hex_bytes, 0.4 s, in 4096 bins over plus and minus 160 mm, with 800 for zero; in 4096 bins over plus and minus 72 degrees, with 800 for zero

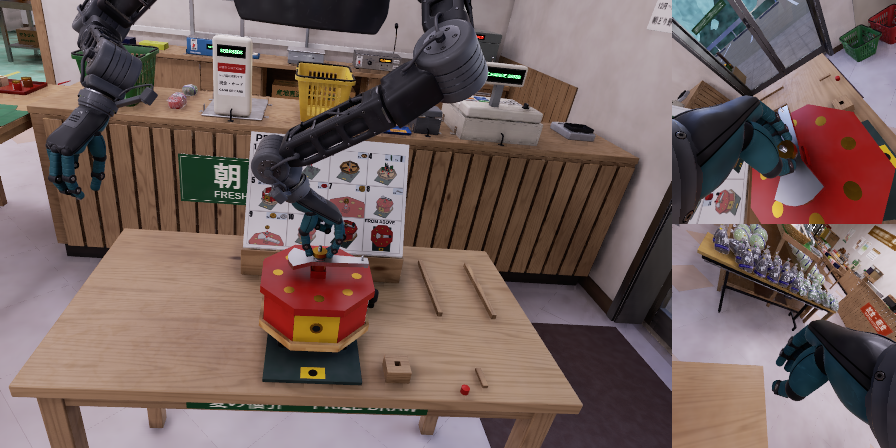R -413 374 754, 0 100 0, -44 0 -90, 22, tips 15 29 124, 24 66 126, 7 65 125, -10 41 66. L 18 502 817, 0 100 0, -97 0 -23, 26, tips 14 -25 125, 24 -66 125, 7 -67 126, -10 -43 56. Base. Camera 1516, 5 47 88, 99 -10 0

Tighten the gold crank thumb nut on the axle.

800800800800800800C56800800800800800800800800800800800800800800800800800800A168038298038037CE8038017CC80580080E819800800800
